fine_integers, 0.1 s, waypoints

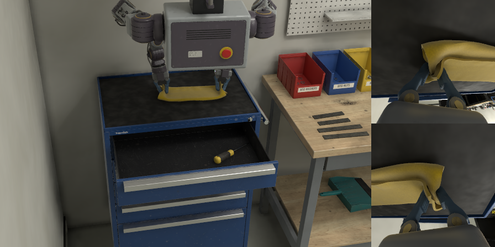R 305 -127 170, -26 16 -95, 0 -99 -16, 7. L 304 135 170, -26 -15 -96, 0 -99 15, 7. Base. Camera -1770 273 1363, 83 -10 -55, -11 -99 1
30499,-12655,17043,-29551,-329,3850,709,30448,13543,16973,29627,-336,-3853,685,0,0,0

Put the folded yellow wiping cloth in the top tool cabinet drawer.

29495,-12640,20943,-29620,-294,3886,545,29347,13561,20873,29604,-340,-3931,405,38,42,-2
